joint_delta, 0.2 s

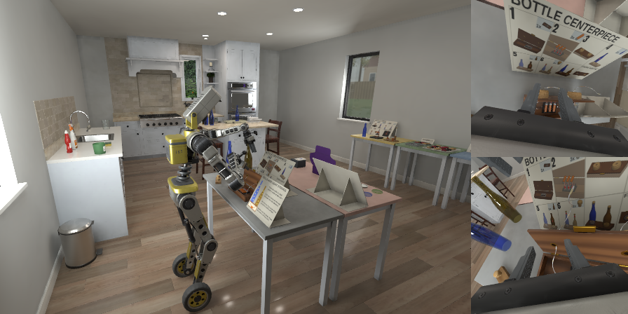R joints 36 17 -63 113 7 -68 -125, 460 56 196, 69 44 -58, 40 -89 -19, 58. L joints 77 31 -63 81 74 -84 -138, 579 125 300, 29 -27 -92, -8 -96 26, 36. Torso joints 447. Base. Camera -366 -1578 777, 40 88 -26, 91 -42 0

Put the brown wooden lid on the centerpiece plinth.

R614494546480715354437506 L458594524606555510520505
